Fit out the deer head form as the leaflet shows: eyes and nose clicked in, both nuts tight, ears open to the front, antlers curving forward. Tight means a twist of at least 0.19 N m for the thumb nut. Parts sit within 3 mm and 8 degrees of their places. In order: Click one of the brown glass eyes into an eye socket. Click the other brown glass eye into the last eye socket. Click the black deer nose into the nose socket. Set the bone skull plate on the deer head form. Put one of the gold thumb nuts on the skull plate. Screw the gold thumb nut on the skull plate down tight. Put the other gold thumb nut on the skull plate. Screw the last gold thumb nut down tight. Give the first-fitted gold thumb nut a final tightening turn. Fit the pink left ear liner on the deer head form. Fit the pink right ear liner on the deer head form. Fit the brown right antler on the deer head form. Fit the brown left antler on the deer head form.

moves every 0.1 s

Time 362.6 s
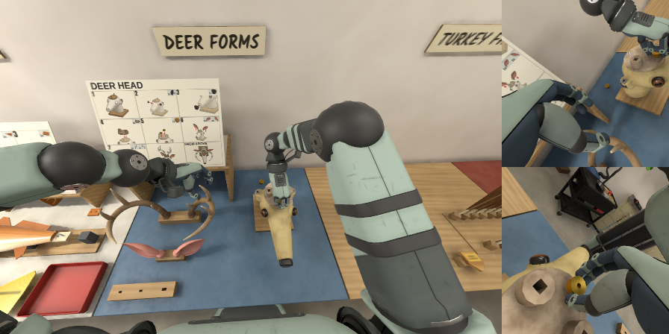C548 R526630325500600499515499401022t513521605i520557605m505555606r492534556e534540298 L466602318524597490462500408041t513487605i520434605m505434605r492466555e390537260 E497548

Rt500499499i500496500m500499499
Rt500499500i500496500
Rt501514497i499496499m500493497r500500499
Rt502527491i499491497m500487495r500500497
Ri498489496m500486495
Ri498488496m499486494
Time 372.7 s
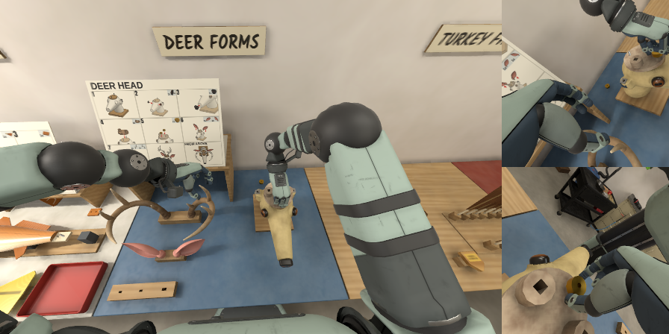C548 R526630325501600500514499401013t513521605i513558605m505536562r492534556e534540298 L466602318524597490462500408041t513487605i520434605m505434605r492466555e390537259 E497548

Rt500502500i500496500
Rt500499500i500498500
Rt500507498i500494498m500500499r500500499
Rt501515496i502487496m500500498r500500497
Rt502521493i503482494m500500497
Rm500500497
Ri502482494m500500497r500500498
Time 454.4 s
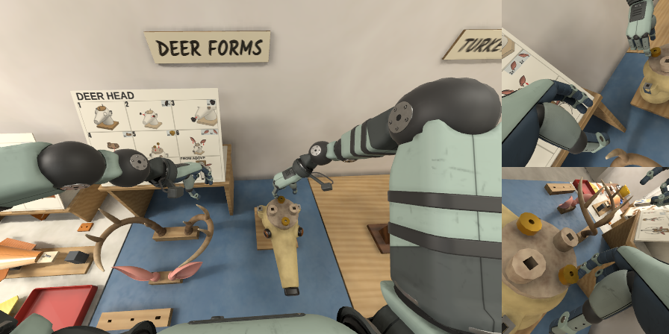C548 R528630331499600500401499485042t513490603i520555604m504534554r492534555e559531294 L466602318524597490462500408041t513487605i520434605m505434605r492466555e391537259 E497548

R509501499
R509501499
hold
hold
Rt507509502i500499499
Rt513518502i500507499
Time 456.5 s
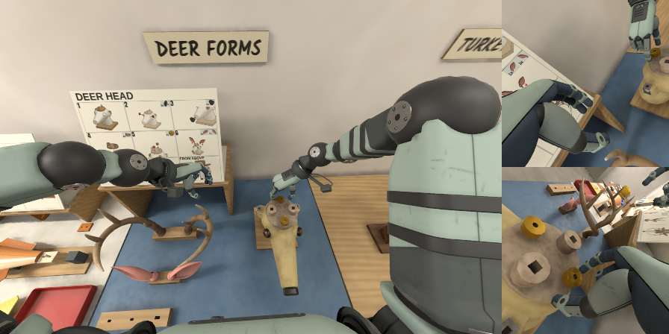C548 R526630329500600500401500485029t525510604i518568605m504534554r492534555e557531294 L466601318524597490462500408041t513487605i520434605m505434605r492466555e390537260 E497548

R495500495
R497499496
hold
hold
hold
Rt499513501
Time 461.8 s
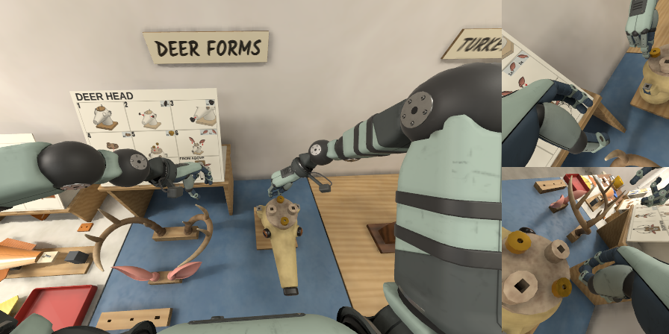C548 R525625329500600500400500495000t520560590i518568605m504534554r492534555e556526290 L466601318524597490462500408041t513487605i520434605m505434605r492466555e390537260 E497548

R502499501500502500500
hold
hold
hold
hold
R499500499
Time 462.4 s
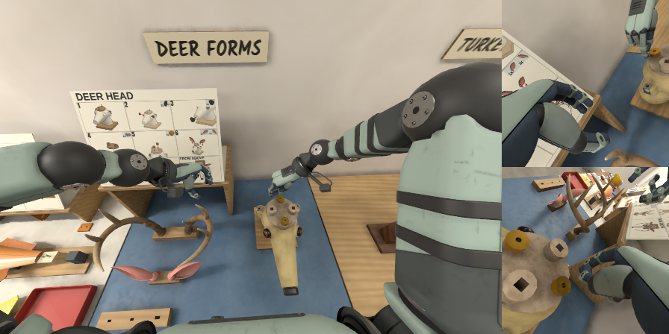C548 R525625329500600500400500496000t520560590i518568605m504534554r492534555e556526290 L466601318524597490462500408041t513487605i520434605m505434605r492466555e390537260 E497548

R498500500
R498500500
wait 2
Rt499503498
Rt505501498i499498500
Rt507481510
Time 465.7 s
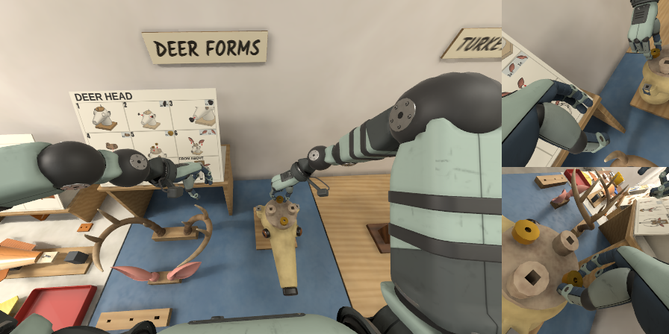C548 R525631329500600500400500496008t528524604i519554604m504534554r492534555e555529293 L465601318524597490462500408041t513487605i520434605m505434605r492466555e389537260 E497548

Rt500530486
Ri498485494
hold
hold
R496499498
R498499498
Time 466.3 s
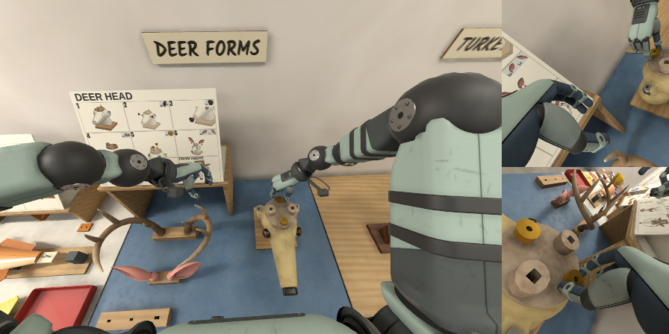C548 R525631329500600500400500495006t529525603i519555604m504534554r492534555e555529293 L465601318524597490462500408041t513487605i520434605m505434605r492466555e389537260 E497548

R499498498
R500499498
R500499498
R501499498
hold
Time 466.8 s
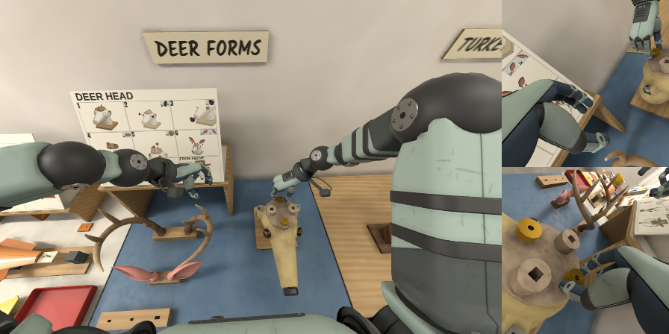C548 R527631329500600500400500495005t529528603i519557604m504534554r492534555e557529293 L466601318524597490462500408041t513487605i520434605m505434605r492466555e390537259 E497548

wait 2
Rt501513498
Rt504515497
Rt506515496
Rt506517494i499484494
Rt504516495i499485495
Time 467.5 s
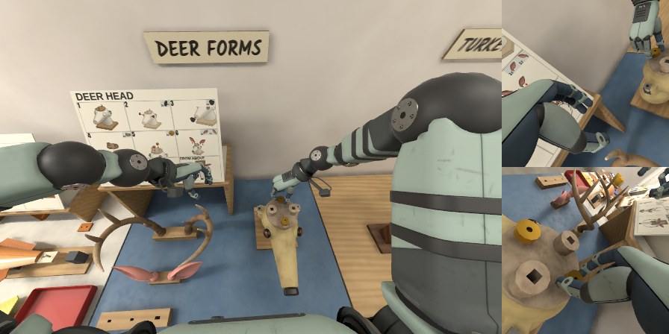C548 R526631329500600500400500495002t537530603i518555604m504534554r492534555e557529293 L466602318524597490462500408041t513487605i520434605m505434605r492466555e390537259 E497548

Rt497510498
R503499500t491507501i499487496
hold
hold
hold
hold
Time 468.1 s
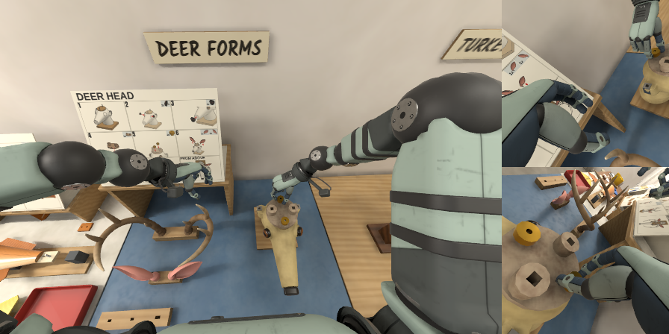C548 R526631329500600499400500496001t536531604i518555604m504534554r492534555e557529293 L466601318524597491462500408041t513487605i520434605m505434605r492466555e391537260 E497548

Rt493486501i500507499
Rt491483501i499506499
Rt490481501i499506499
Rt496477498i499508499
Rt500487498i500504501
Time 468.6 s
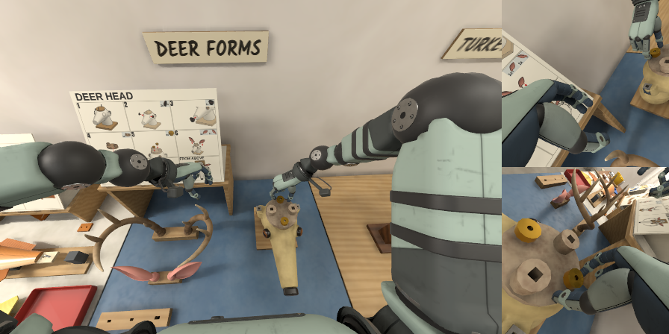C548 R527631329500600500400500496025t527511605i517562603m504534554r492534555e557529293 L466602318524597490462500408041t513487605i520434605m505434605r492466555e390537260 E497548

Rt501495499i501501502
Rt501502500i501497502
Rt500503500i500498501
hold
hold
Rt500501500
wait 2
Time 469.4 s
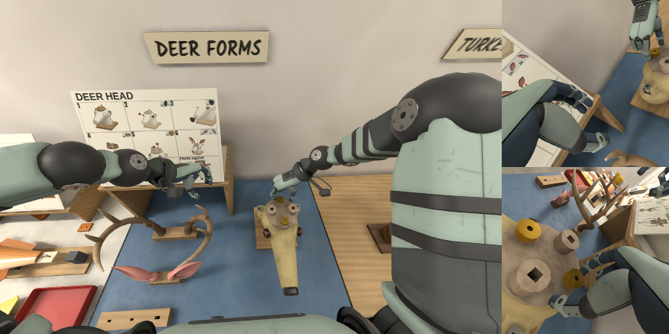C548 R527631329500600500400500496028t528507604i517563605m504534554r492534555e557529293 L466601318524597490462500408041t513487605i520434605m505434605r492466555e390537260 E497548

R499500498500499500500
R497500498500498500500
R496499498500497500500
R496499498500497500500
R496499498500497500500
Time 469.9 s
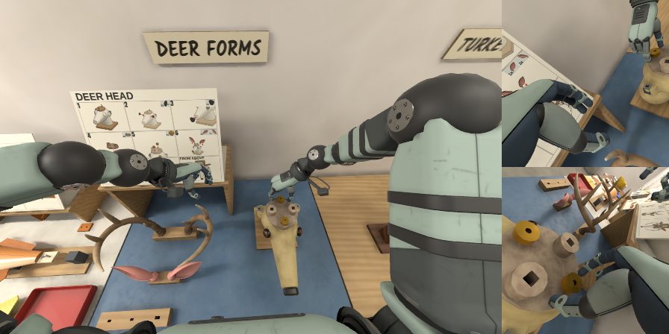C548 R525631329500600499400500492028t528507604i517563605m504534554r492534555e556529293 L466601318524597490462500408041t513487605i520434605m505434605r492466555e390537260 E497548

R496500497
R498500497501499500500
hold
R500499499
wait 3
Ri501493501
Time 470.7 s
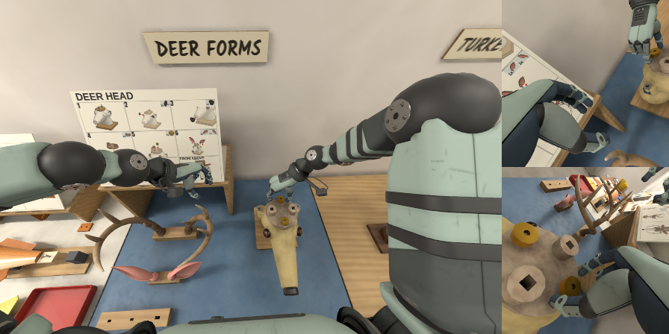C548 R524631328500600500400500490028t528507604i517563605m504534554r492534555e555529293 L466601318524597490462500408041t513487605i520434605m505434605r492466555e390537260 E497548

Ri501486497
Ri501486496
Ri500486495
Ri499487494
Ri499488494
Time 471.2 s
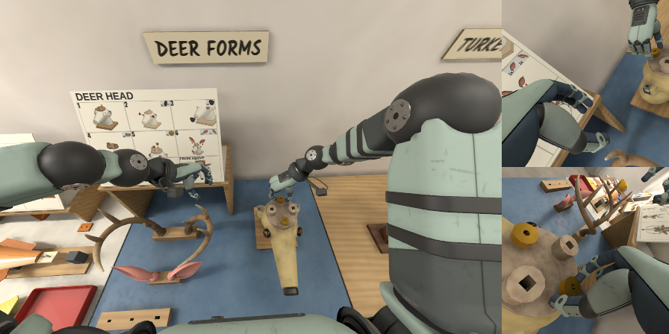C548 R523631328500600500400500490020t528507604i518546601m504534554r492534555e555529293 L466601318524597490462500408041t513487605i520434605m505434605r492466555e390537260 E497548

Ri499488493
Ri498488493
R504499499
hold
Rt499500500
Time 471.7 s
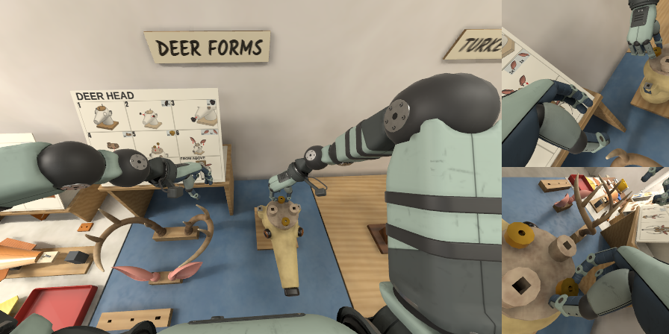C549 R523631328500600500400500490018t528507604i522542599m504534554r492534555e556529293 L466602318524597490462500408041t513487605i520434605m505434605r492466555e391537259 E497548

hold
hold
R508499498
R510499498
R512499498
R513499498i495492495
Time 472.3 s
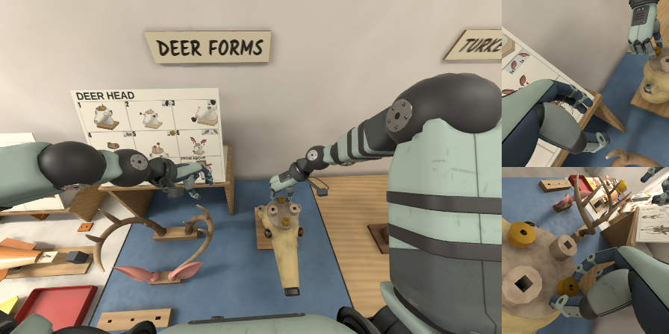C549 R525631328499600500400500490019t527507604i523544601m504534554r492534555e557529293 L466602318524597490462500408041t513487605i520434605m505434605r492466555e392537259 E497548

R514500499
R514500500
R513501501
R513501501
Ri496489496
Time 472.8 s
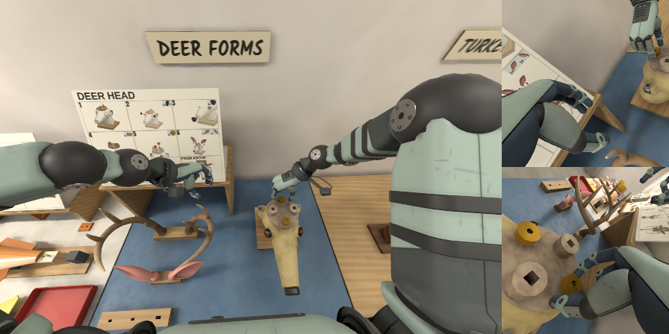C548 R527630329499600500401499490023t527507604i523552603m504534554r492534555e558530294 L466602318524597490462500408041t513487605i520434605m505434605r492466555e392537260 E497548

R511502500
hold
hold
Rt490499501i499499498
Rt486495501i501507499
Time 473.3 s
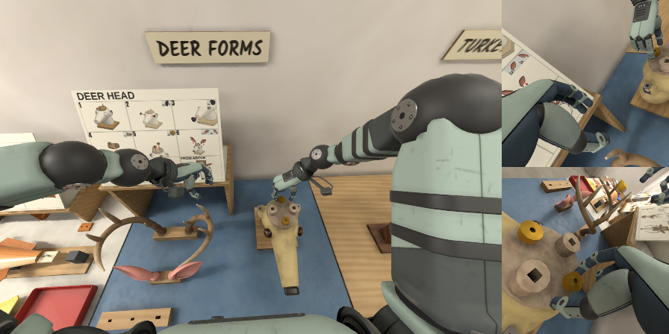C548 R527630329499600500400500490027t522507604i523558604m504534554r492534555e558530294 L466602318524597490462500408041t513487605i520434605m505434605r492466555e392537260 E497548

Ri500507499
Ri501509499
Ri501510499
Ri503512500
Rt499500500i500507501
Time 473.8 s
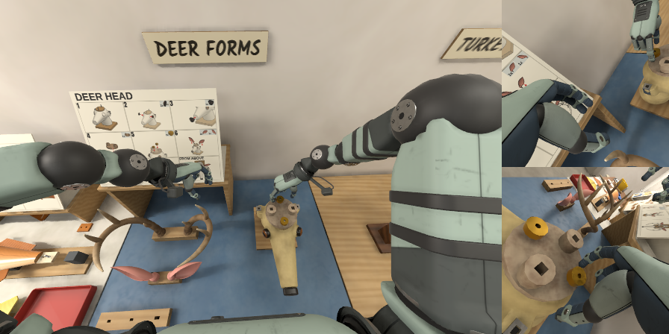C548 R528631329500600500400500490039t513502605i525575603m504534554r492534555e557530294 L466601318524597490462500408041t513487605i520434605m505434605r492466555e390537260 E497548

Ri496499502
Ri494495502
Ri495495501
Ri497497501
Ri498498500
hold
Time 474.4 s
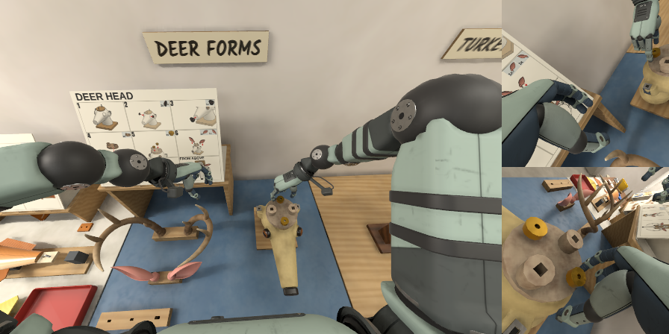C548 R528631329500600500400500490037t512502605i519570605m504534554r492534555e557530294 L466601318524597490462500408041t513487605i520434605m505434605r492466555e390537260 E497548

R499499496
R497499493
R496499492
R496499492
R496499492
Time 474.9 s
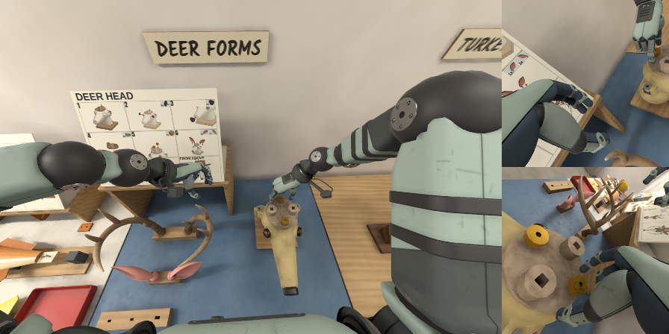C548 R526631327500600500400500490036t512503605i518569605m504534554r492534555e556528293 L466601318524597490462500408041t513487605i520434605m505434605r492466555e390537260 E497548

R496499492
R498499494
hold
hold
Rt500505499
Rt500518499
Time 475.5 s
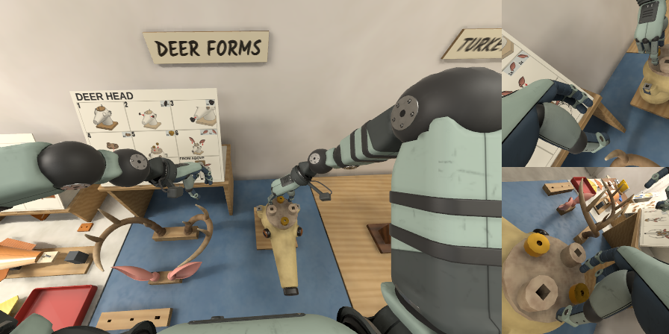C548 R525630325500600500400500490035t512503605i518569605m504534554r492534555e555527292 L466601318524597490462500408041t513487605i520434605m505434605r492466555e390537260 E497548

Rt499523500
Rt500523499
Rt501521498
Rt502525494
Rt501527492
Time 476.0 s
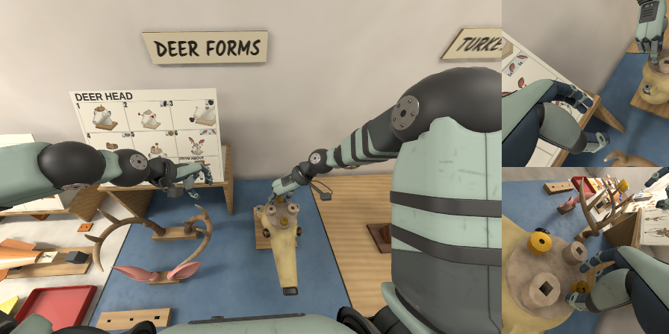C548 R525631325500600500400500491014t512524605i518569605m504534554r492534555e554527292 L465601318524597490462500408041t513487605i520434605m505434605r492466555e389537260 E497548

Rt500527491
R494499498500500501500t500527490
Rt500527490
Rt500527489
hold
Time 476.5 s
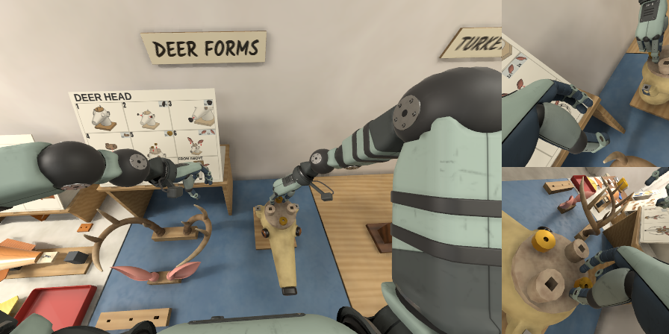C548 R526631325501600500400501492008t511531605i518569605m504534554r492534555e554527292 L465601318523597490462500408041t513487605i520434605m505434605r492466555e388537260 E497548

Rt501527489
R488499498
R486499497t502526489
R484499497
R483499497t503528488
Rt503529488
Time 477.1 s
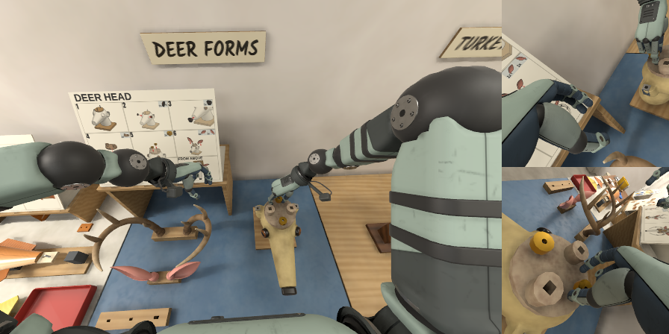C548 R524631325501600500400501492012t512527606i518569605m504534554r492534555e552527292 L465601318523597490462500408041t513487605i520434605m505434605r492466555e388537260 E497548

Rt503530488
Rt503531488
R492499501t496519490
Rt498507496
hold
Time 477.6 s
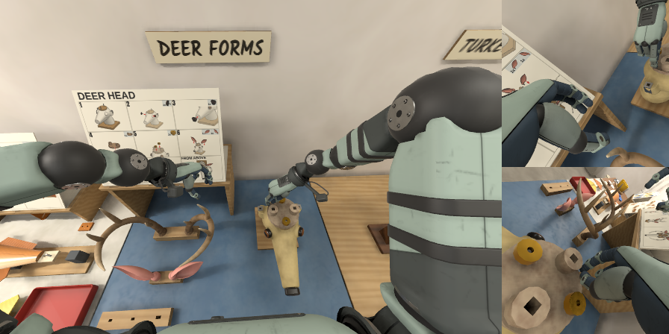C548 R523631324500600500400500491000t515555596i518569605m504534553r492534555e555527292 L466602318524597490462500408041t513487605i520434605m505434605r492466555e391537260 E497548

R505500498t498503498
R505499498
R504499498
Rt499502499
R500500499
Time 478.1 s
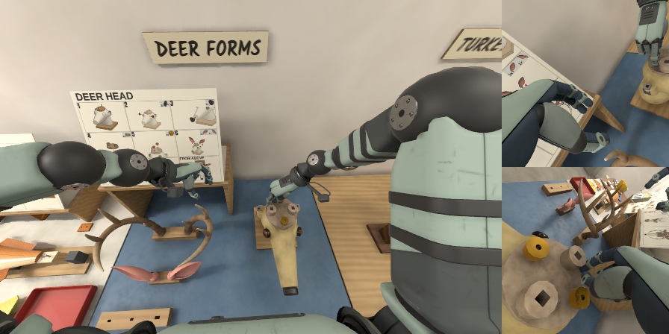C548 R524631324500600500400500491000t514556595i518569605m504534553r492534555e554527292 L466601318524597490462500408041t513487605i520434605m505434605r492466555e390537260 E497548

hold
hold
R501493499
R501488499500501500500
R503486500500506500500
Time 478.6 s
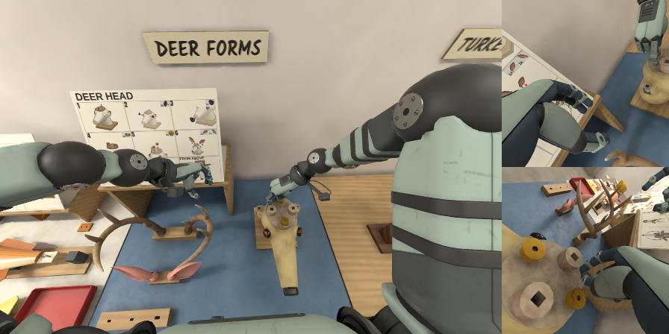C548 R523628324500600500400500491000t514555595i518569605m504534553r492534555e554526290 L466601318524597490462500408041t513487605i520434605m505434605r492466555e390537259 E497548

R505490502500512500500
R505494503500515500500
R504498502500516500500
R503499501500515500500
R502500501500513500500
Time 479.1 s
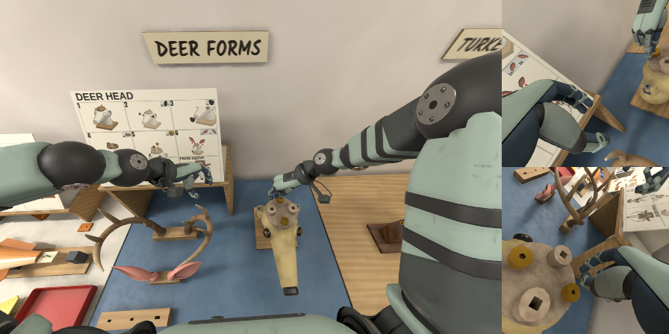C548 R525626325500600500401500516000t514555595i518569605m504534553r492534555e556522287 L466601318524597490462500408041t513487605i520434605m505434605r492466555e390537260 E497548

R501500500500508500500
hold
hold
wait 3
R499499499
R497499499
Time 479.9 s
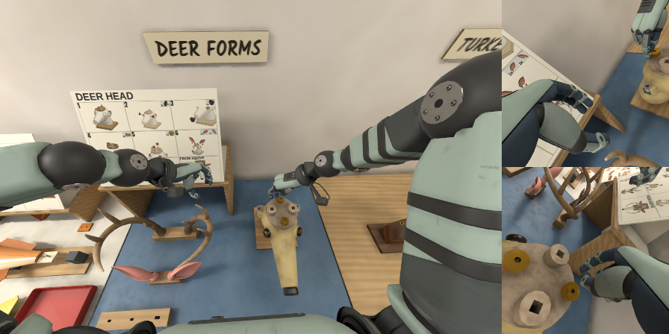C548 R525626326500600500403500523000t514555595i518569605m504534553r492534555e556522286 L466601318524597490462500408041t513487605i520434605m505434605r492466555e390537260 E497548

hold
hold
hold
Rt502500499
Rt500483506
Rt502484506
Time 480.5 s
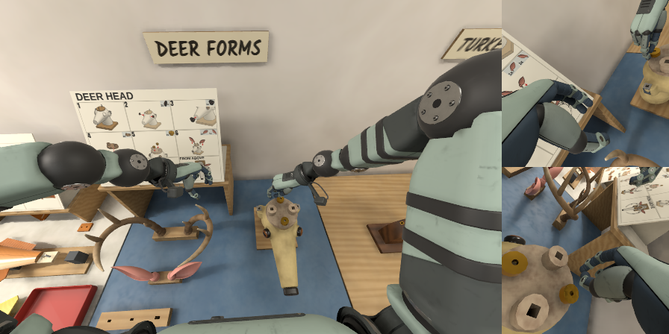C548 R525626326500600500403500523000t515552596i518569605m504534553r492534555e555522286 L466601318524597490462500408041t513487605i520434605m505434605r492466555e390537260 E497548

Rt501478508
Rt500478505
Rt499479504
Rt498478501
Rt497480500
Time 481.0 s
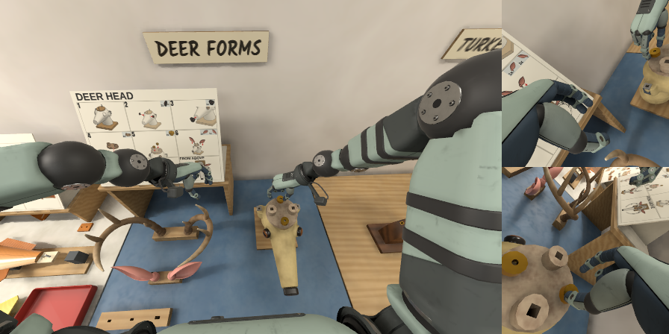C548 R525626326500600500403500523019t515520605i518569605m504534554r492534555e555522286 L466601318524597490462500408041t513487605i520434605m505434605r492466555e390537260 E497548

hold
hold
hold
hold
R500504499t500499500
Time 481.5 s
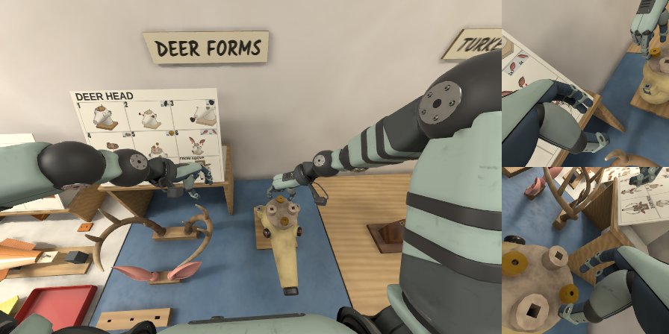C548 R525626326500600500403500523033t512506605i518569605m504534554r492534555e555522286 L466601318524597490462500408041t513487605i520434605m505434605r492466555e390537260 E497548

R500509499
R501511499
R501510499
R501506499
hold
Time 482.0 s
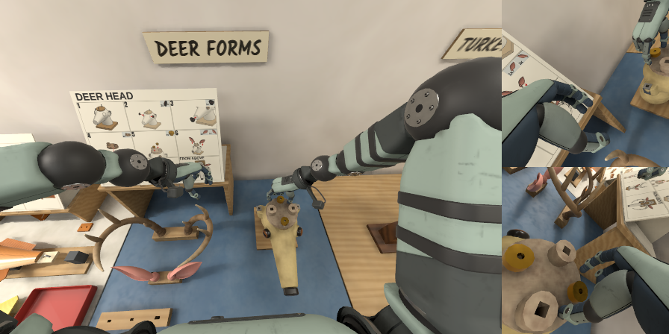C548 R525630326500600500403500523033t512506605i518569605m504534554r492534555e555525289 L466602318524597490462500408041t513487605i520434605m505434605r492466555e390537260 E497548

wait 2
Rt500512500
Rt500522500
Rt500524499
Rt501523497
Rt502527494
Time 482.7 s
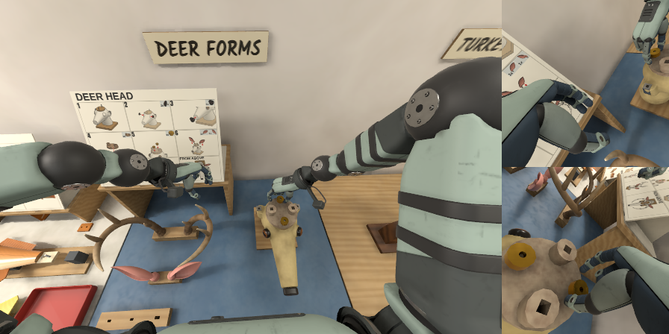C548 R525631326500600500403500523018t512521606i518569605m504534554r492534555e555524289 L466601318524597490462500408041t513487605i520434605m505434605r492466555e390537260 E497548

Rt501528492
Rt500527491
Rt500527490
Rt500527490
Rt501527490
hold
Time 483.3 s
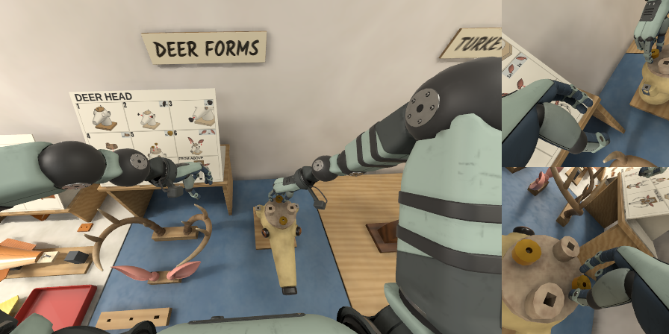C548 R526631326501600499403501523010t511529605i518569605m504534554r492534555e554525290 L465601318523597491462500408041t513487605i520434605m505434605r492466555e389537260 E497548

hold
R487499502t502527489
R483499502t503527489
R480499503t504528489
R479499504
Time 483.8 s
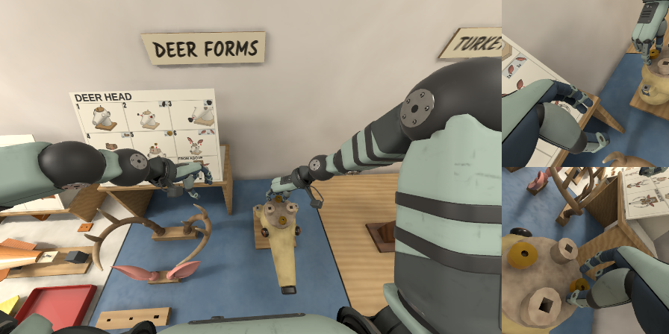C548 R523631327501600499403501524016t512523607i518569605m504534554r492534555e552525290 L465601319523597491462500408041t513487605i520434605m505434605r492466555e388537261 E497548

R478499504t504532489
R478500503
R480500502
Rt502535491
Rt501537491
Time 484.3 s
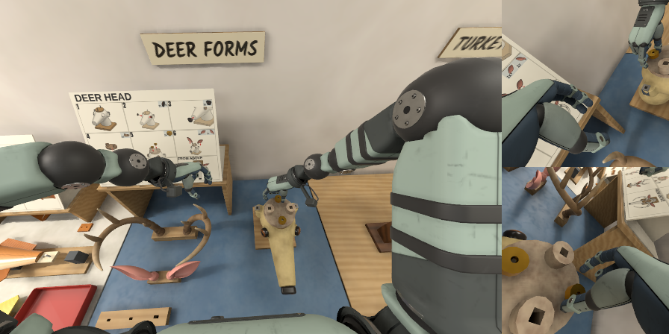C548 R520631327502600499403502524026t512513607i518569605m504534554r492534555e550525290 L464601319523597491462500408041t513487605i520434605m505434605r492466555e387538261 E497548

Rt500537491
Rt499539491
R484499501t499540491
R481499501t498540490
R479499501
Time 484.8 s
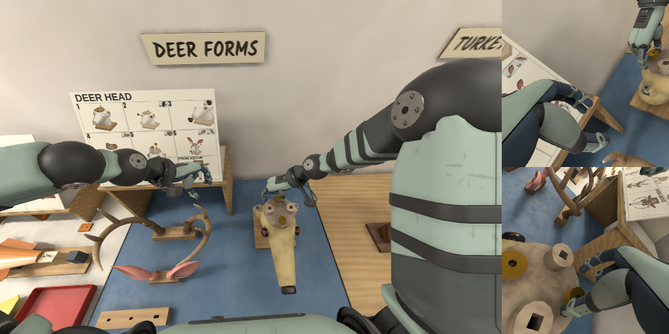C548 R519631327502600499403502524031t509508607i518569605m504534554r492534555e549525291 L464601319523597491462500408041t513487605i520434605m505434605r492466555e387538261 E497548

R478499501t498536494
R480498502501499502500
R481498502
Rt500541495
Rt501542495
Rt500533498
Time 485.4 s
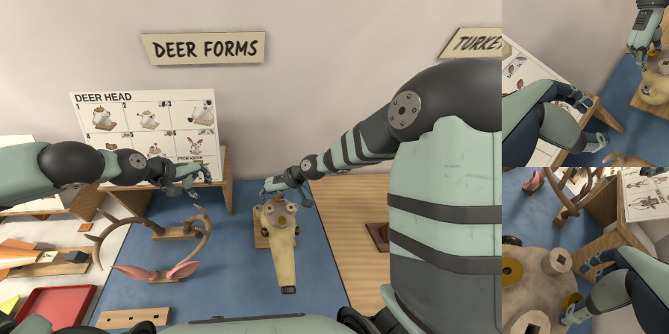C548 R518631327502600499403502525037t507502606i518569605m504534554r492534555e548525290 L464601319523597491462500408041t513487605i520434605m505434605r492466555e387538261 E497548

R484499500t500533499
R484499497t501533499
R486498495
R486498495t503536500
Rt506536500
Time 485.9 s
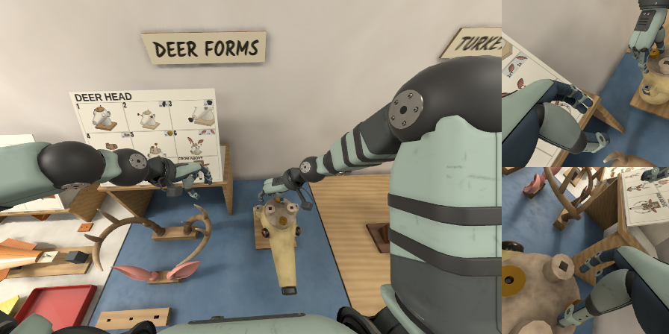C548 R516631325500600499403500524033t512506607i518569605m504534554r492534555e548524289 L465601319524597490462500408041t513487605i520434605m505434605r492466555e388538260 E497548

Rt499528498
Rt500510498
R503500498
R504498497
R503494497
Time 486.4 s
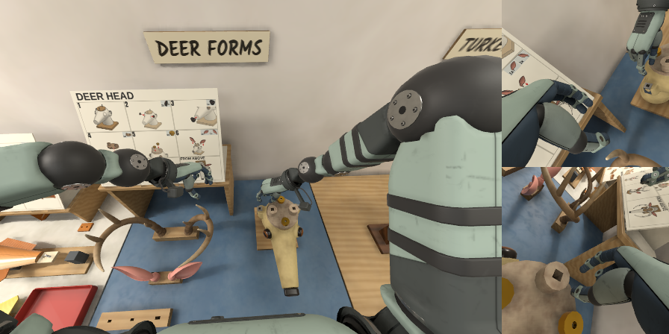C548 R516630325500600500403500523005t511534605i518569605m504534554r492534555e550524288 L466601318524597490462500408041t513487605i520434605m505434605r492466555e390537259 E497548

R501489497500499500500
R502488498500496500500
R506490499500493500500
R511494499500490500500
R514497499500490500500
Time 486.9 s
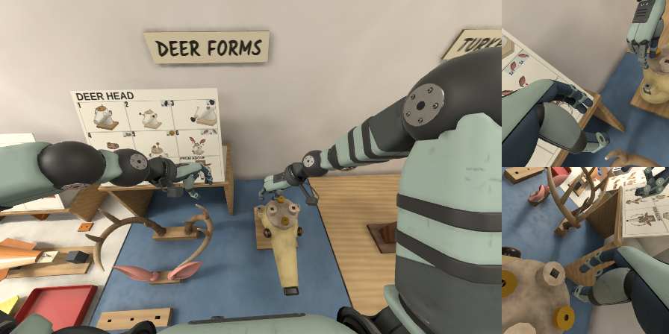C548 R519626325500600500401500514005t511534605i518569605m504534554r492534555e552522287 L466601318524597490462500408041t513487605i520434605m505434605r492466555e391537260 E497548

R513500498500490500500
R510500497500491500500
R506500498
R502500498500498500500
hold
